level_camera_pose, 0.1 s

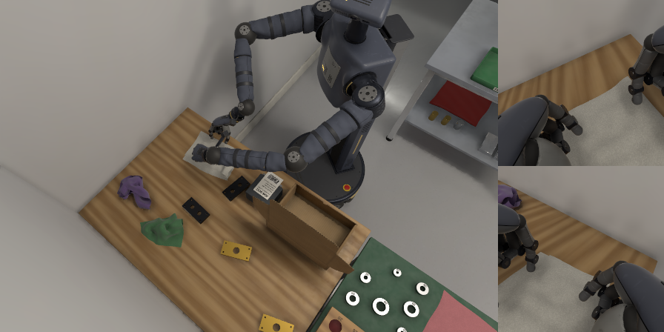R -203 1319 798, -18 90 -40, -93 -2 37, 36, tips 15 12 124, 15 82 125, 7 44 74, -10 41 66, -22 40 59. L -253 1318 711, 9 98 19, 87 2 -49, 36, tips 15 -11 125, 15 -82 125, 7 -43 74, -10 -40 66, -21 -39 60. Base. Camera 1386, -4 89 44, 100 5 0
R449830449482590460407498537036t500500500i500500500m500500500r500500500l500500500 L437830428509598519587502451036t500500500i500500500m500500500r500500500l500500500 B500500500

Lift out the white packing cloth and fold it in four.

R449830450482590460407498537036
